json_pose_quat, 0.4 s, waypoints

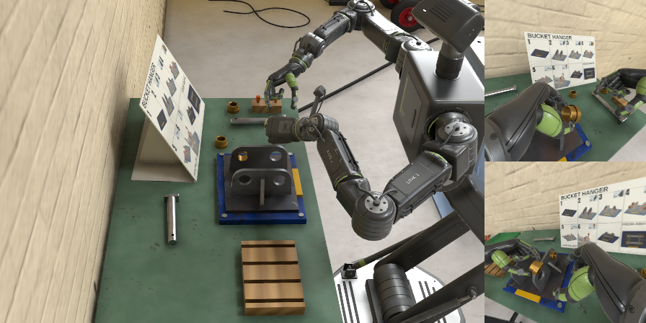R 445 -128 1024, -2 77 -64, 100 2 0, 37, tips 15 11 125, 15 82 125, 7 44 74, -10 40 66, -21 39 60. L 459 -16 1012, -4 -70 -72, -99 15 -8, 17, tips 15 -24 124, 15 -67 125, 7 -45 63, -10 -43 56, -22 -42 51. Base. Camera 646 1501 2072, -4 -79 -61, -100 3 3
{"right": {"position": [0.445, -0.128, 1.024], "rotation": [0.304, -0.634, -0.647, -0.296], "gripper": 0.037, "thumb": [0.015, 0.011, 0.125], "index": [0.015, 0.082, 0.125], "middle": [0.007, 0.044, 0.074], "ring": [-0.010, 0.040, 0.066], "little": [-0.021, 0.039, 0.060]}, "left": {"position": [0.459, -0.016, 1.012], "rotation": [0.257, 0.593, -0.712, 0.274], "gripper": 0.017, "thumb": [0.015, -0.024, 0.124], "index": [0.015, -0.067, 0.125], "middle": [0.007, -0.045, 0.063], "ring": [-0.010, -0.043, 0.056], "little": [-0.022, -0.042, 0.051]}, "base": [0.000, 0.000, 0.000]}

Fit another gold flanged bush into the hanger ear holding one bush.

{"right": {"position": [0.465, -0.050, 1.020], "rotation": [0.340, -0.614, -0.631, -0.332], "middle": [0.007, 0.044, 0.075], "ring": [-0.010, 0.041, 0.065]}, "left": {"position": [0.464, 0.012, 1.030], "rotation": [0.327, 0.627, -0.630, 0.321], "gripper": 0.002, "thumb": [0.017, -0.043, 0.119], "index": [0.018, -0.049, 0.119], "little": [-0.021, -0.042, 0.051]}}
